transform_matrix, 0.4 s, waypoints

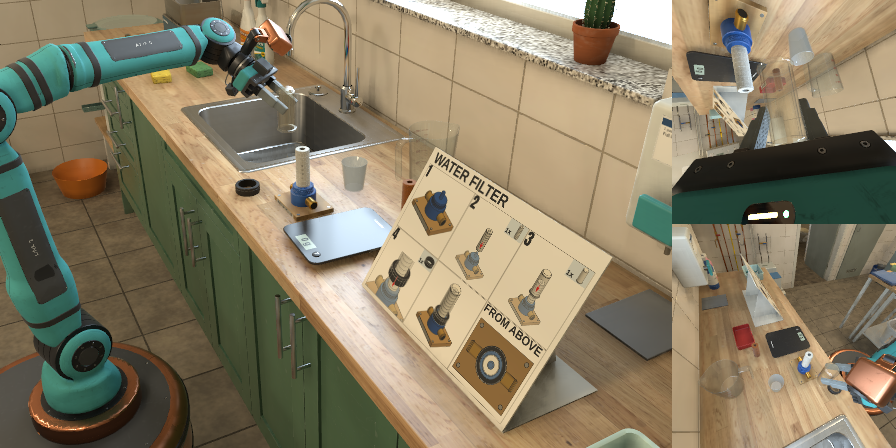R 627 -34 214, 48 -66 -58, 81 59 0, 42. Base. Camera -83 -1381 771, 46 73 -50, 85 -53 0
matrix: -0.335 0.811 0.480 0.627 0.470 0.585 -0.661 -0.034 -0.817 0.004 -0.577 0.214; gripper: 0.042
base: 0.000 0.000 0.000

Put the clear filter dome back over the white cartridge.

matrix: -0.334 0.811 0.481 0.607 0.466 0.585 -0.663 -0.139 -0.819 0.003 -0.573 0.228; gripper: 0.032
